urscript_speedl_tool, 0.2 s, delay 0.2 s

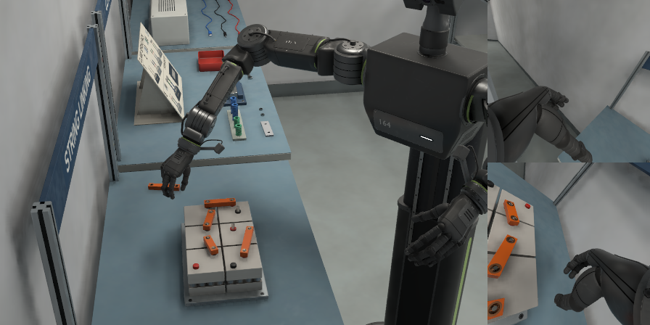R -204 961 1473, -13 99 4, -61 -5 -79, 36, tips 13 15 104, 20 63 105, 6 64 105, -9 33 56, -18 32 50. L 297 716 938, -72 64 28, 31 -6 95, 81, tips 13 10 103, 18 -89 104, 3 -89 105, -11 -90 102, -24 -88 86. Base. Camera 1112, -1 51 86, 100 2 0

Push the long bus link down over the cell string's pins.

speedl(in_tool([-0.061, -0.030, 0.028, 0.07, 0.09, 0.73]), a=5) # right
rq_move(142) # right
set_thumb([0.000, 0.000, 0.000]) # right
set_index([0.000, 0.000, 0.000]) # right
set_middle([0.000, 0.000, 0.000]) # right
set_ring([0.000, 0.000, 0.000]) # right
set_little([0.000, 0.000, 0.000]) # right
speedl(in_tool([0.000, 0.000, 0.000, 0.00, 0.00, 0.00]), a=5) # left
rq_move(0) # left
set_thumb([0.000, 0.000, 0.000]) # left
set_index([0.000, 0.000, 0.000]) # left
set_middle([0.000, 0.000, 0.000]) # left
set_ring([0.000, 0.000, 0.000]) # left
set_little([0.000, 0.000, 0.000]) # left
set_base([0.000, 0.000, 0.00])
